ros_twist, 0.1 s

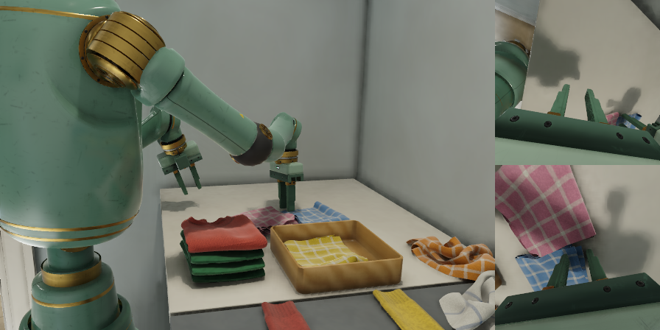R 547 -103 825, -3 -11 -99, 23 97 -11, 33. L 360 92 862, 35 -2 -94, 89 -30 34, 30. Base. Camera -233 -977 1222, 58 78 -24, 81 -59 1

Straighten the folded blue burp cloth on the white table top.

right_twist: {linear: {x: -0.003, y: 0.001, z: -0.020}, angular: {x: 0.00, y: 0.00, z: 0.00}}
right_gripper: {position: 0.033}
left_twist: {linear: {x: 0.000, y: 0.000, z: 0.000}, angular: {x: 0.00, y: 0.00, z: 0.00}}
left_gripper: {position: 0.030}
cmd_vel: {linear: {x: 0.000, y: 0.000}, angular: {z: 0.00}}
